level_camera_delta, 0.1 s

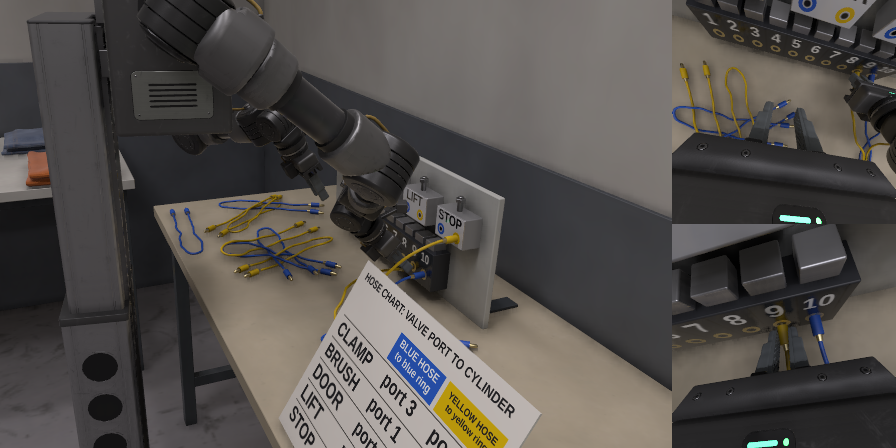R 173 619 1309, 61 74 29, 42 0 -91, 14. L -24 490 1424, 46 86 22, 43 0 -90, 30. Base. Camera 687, 1 37 93, 100 -3 0

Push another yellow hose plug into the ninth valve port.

R508500504500500499487 L501501501500500500500 B500500500
